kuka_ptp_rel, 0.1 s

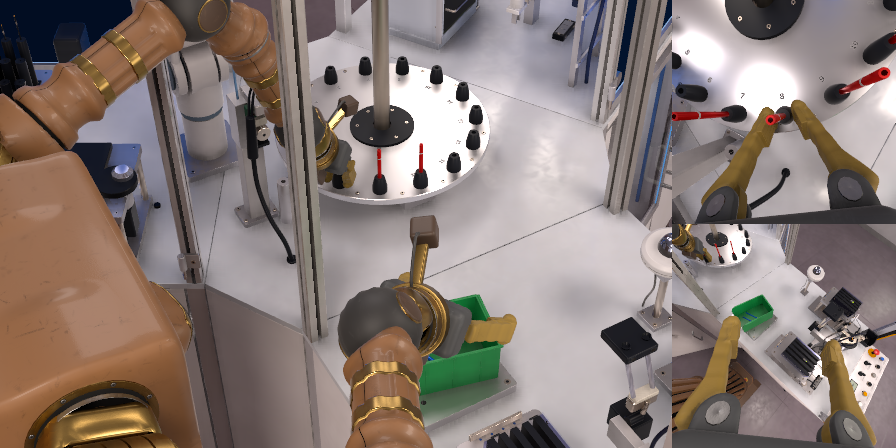R joints 159 58 39 141 78 36 57, 420 -166 1324, 64 43 -64, 53 -85 -4, 100. L joints 113 14 -3 90 61 16 139, 567 404 1005, 42 31 -85, 62 -79 1, 20. Torso joints 590. Camera -6 -807 2189, 30 65 -69, 89 -46 -4

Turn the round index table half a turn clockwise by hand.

L: GRIP(11.8)
